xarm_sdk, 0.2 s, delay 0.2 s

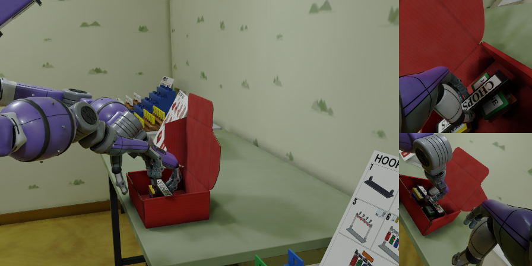R 478 -232 968, 24 10 -97, 87 41 26, 65, tips 15 6 125, 21 87 126, 4 87 125, -12 87 122. L 591 -10 862, 0 22 -98, -100 1 0, 24, tips 15 -26 124, 21 -65 125, 4 -65 126, -12 -63 122. Base. Camera 301 -1289 1305, 29 93 -21, 95 -30 -3
right.set_servo_cartesian([477.9, -231.6, 968.2, 165.0, 0.3, 115.0])
right.set_gripper_position(579)
right.move_thumb(15.3, 6.5, 124.6)
right.move_index(21.0, 87.1, 125.6)
right.move_middle(3.7, 86.6, 125.1)
right.move_ring(-12.1, 87.2, 121.9)
left.set_servo_cartesian([591.0, -10.1, 862.3, 180.0, 12.5, -90.6])
left.set_gripper_position(216)
left.move_thumb(15.4, -25.8, 124.4)
left.move_index(21.2, -64.8, 125.4)
left.move_middle(4.2, -65.4, 125.9)
left.move_ring(-12.4, -62.8, 121.6)
base.move(0.0, 0.0, 0.0)

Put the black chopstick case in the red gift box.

right.set_servo_cartesian([477.8, -231.6, 968.1, 165.0, 0.3, 115.0])
right.set_gripper_position(581)
right.move_thumb(15.3, 6.8, 124.7)
right.move_index(21.0, 87.3, 125.6)
right.move_middle(3.7, 86.8, 125.2)
right.move_ring(-12.1, 87.4, 121.9)
left.set_servo_cartesian([591.0, -8.1, 859.3, 180.0, 12.5, -90.6])
left.set_gripper_position(236)
left.move_thumb(15.4, -24.7, 124.4)
left.move_index(21.0, -65.9, 125.4)
left.move_middle(4.1, -66.5, 125.9)
left.move_ring(-12.5, -63.8, 121.6)
base.move(0.0, 0.1, 0.0)
